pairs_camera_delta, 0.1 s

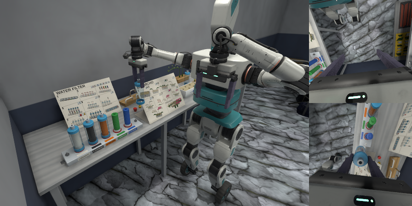R -98 -118 1035, 3 88 48, -67 -34 66, 56. L 248 -14 703, 3 88 48, 66 34 -66, 128. Base. Camera 1516, -2 -88 -48

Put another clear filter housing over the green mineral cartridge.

R: position x=+0 y=+0 z=+0 rotation rx=-0.1 ry=+0.0 rz=+0.1 grip=-10 | L: position x=+0 y=+0 z=+0 | base forward=+47 left=+0 turn_left=+0.0
